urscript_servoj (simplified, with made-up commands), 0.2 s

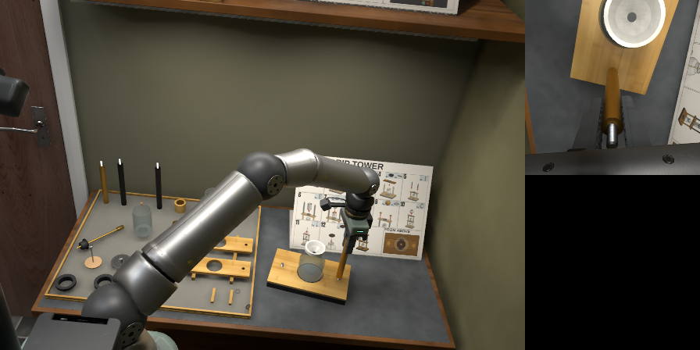R joints 44 59 -9 60 9 62 -151, 489 -506 941, 0 0 -100, 99 14 0, 18. Torso joints 585. Base. Camera -552 -232 1910, 81 -1 -59, 4 -100 8
servoj([0.7648, 1.0212, -0.1645, 1.0553, 0.1622, 1.0800, -2.6374])
rq_move(214)
set_torso([0.585])
set_base([0.000, 0.000, 0.0000])

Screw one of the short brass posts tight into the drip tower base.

servoj([0.7653, 1.0236, -0.1637, 1.0567, 0.1621, 1.0756, -2.6375])
rq_move(225)
set_base([0.000, 0.000, 0.0001])
